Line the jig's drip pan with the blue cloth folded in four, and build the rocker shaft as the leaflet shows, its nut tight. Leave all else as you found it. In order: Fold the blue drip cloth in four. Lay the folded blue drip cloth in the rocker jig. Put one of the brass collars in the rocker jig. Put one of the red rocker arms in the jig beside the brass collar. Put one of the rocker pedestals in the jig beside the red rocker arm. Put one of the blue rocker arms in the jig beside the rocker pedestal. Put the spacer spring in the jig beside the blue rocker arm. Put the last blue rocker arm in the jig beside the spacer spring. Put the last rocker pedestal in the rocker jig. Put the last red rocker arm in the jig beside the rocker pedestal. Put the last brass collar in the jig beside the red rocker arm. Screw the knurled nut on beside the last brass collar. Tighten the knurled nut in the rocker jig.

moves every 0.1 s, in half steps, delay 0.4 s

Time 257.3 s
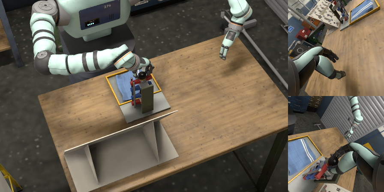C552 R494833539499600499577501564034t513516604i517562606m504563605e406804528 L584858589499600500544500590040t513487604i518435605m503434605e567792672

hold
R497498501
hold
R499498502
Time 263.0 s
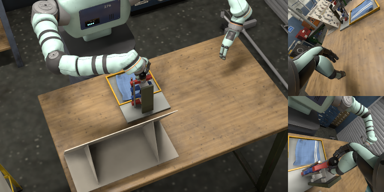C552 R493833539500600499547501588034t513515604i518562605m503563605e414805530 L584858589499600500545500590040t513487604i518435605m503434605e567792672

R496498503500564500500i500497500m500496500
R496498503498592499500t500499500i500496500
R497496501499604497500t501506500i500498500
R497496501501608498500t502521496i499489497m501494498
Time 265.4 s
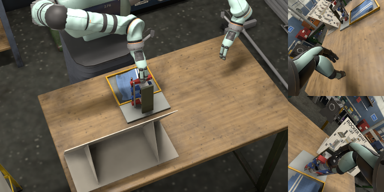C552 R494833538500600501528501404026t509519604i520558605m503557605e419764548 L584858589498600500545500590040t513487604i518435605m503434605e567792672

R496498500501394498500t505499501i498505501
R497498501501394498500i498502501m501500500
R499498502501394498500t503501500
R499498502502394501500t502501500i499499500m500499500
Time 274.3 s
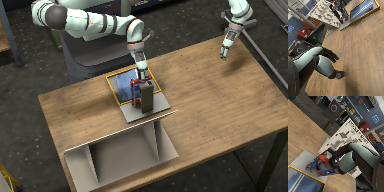C552 R494834538500600501519501402020t501523602i519556605m504557604e420764549 L585859589498600500544500590040t513487604i518435605m503434605e567792672

Rt510512497i499491497m501498499
Rt499500500i501499500m501501500
Rt499499500i501500500m500502500
Rt500499500i500501500m500502500
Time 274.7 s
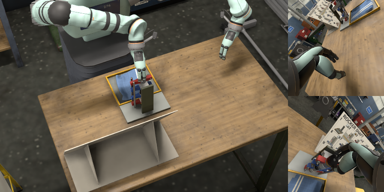C552 R493834538501600501508501400019t505524603i519557605m503554604e422763551 L584858589499600500545500590040t513487604i518435605m503434605e567792672

R500496504500500500500t502499500i500502500m500502500
Rt502498500i500502500m500502500
Rt505490500i500509499m500509500
R497498501t507486501i499512500m501514500
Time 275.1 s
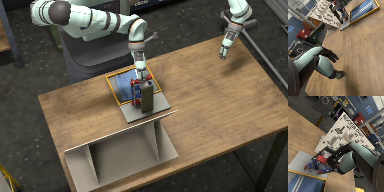C552 R493834538501600501508501400022t503522603i519558605m503556604e422763552 L584858589499600500544500590040t513487604i518435605m503434605e567792672

Rt507490501i499509500
Ri499503500m500505500
Rt503499501m500499501
hold
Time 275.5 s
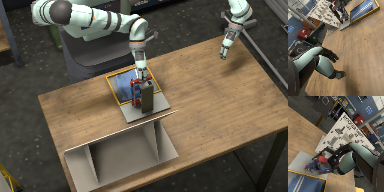C552 R494834538500600501508501400030t505519603i519562605m503560604e422762552 L585858590498600500544500590040t513487604i518435605m503434605e567792672

R496490503
R496478503
R493466501500498500500
R485454499500496500500
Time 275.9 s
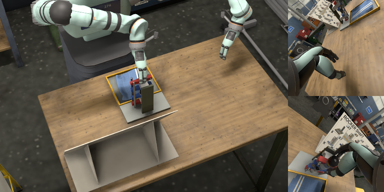C552 R494834538500600501508501400049t511509604i518570605m504571605e422762552 L585858589498600500544500590040t513487604i518435605m503434605e567792672

R468446492500488500500
R447442488500480500500
R425446484500476500500
R406454478500472500500
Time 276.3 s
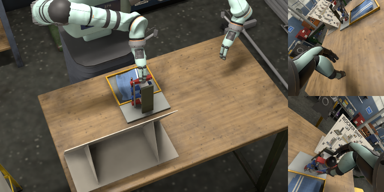C552 R493830538500600501509501400048t512509605i518570605m504569606e421761552 L585858589498600500545500590040t513487604i518435605m503434605e567792672

R395466477502470501500
R390476477502470501500
R394480479499470502500
R402480481499472502500
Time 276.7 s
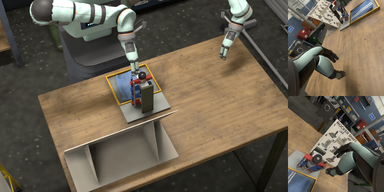C552 R483819536501600501522500402048t512509605i518570605m504569606e405757549 L585858589498600500545501590040t513487604i518435605m503434605e567792672

R420484485501478503500
R442488490502484501500
R465492493502490501500
R486496497
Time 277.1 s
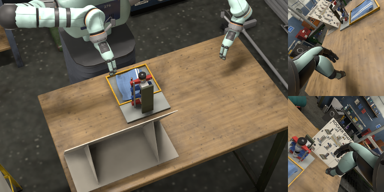C552 R460813531501600500544500410048t512509605i518570605m504569606e374762546 L584858589498600500544500590040t513487604i518435605m503434605e567792672

hold
hold
hold
hold
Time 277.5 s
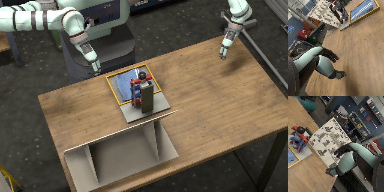C552 R447810528500600501555500417048t512509605i518570605m504569606e358768548 L584858589499600500544500590040t513487604i518435605m503434605e567792672

R496498500
hold
R496498498
hold
hold
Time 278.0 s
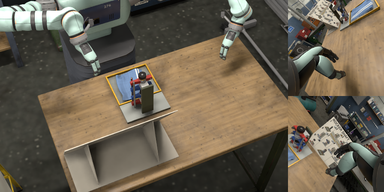C552 R447810528500600501556501417048t512509605i518570605m504569606e358768548 L585858589498600500545500590040t513487604i518435605m503434605e567792672

R496498503
hold
hold
hold
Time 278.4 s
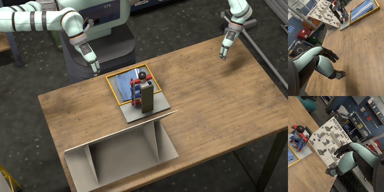C552 R447811527500600501556501417048t512509605i518570605m504569606e358768548 L584858589498600500544500590040t513487604i518435605m503434605e567792672

hold
hold
hold
hold
hold
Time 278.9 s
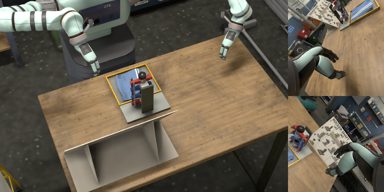C552 R447811527500600501555501417048t512509605i518570605m504569606e358768548 L584858589499600500544500590040t513487604i518435605m503434605e567792672

hold
hold
hold
hold
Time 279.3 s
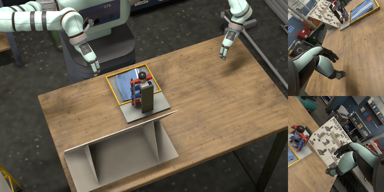C552 R447811527500600501555501417048t512509605i518570605m504569606e358768548 L584858589498600500544500590040t513487604i518435605m503434605e567792672

done
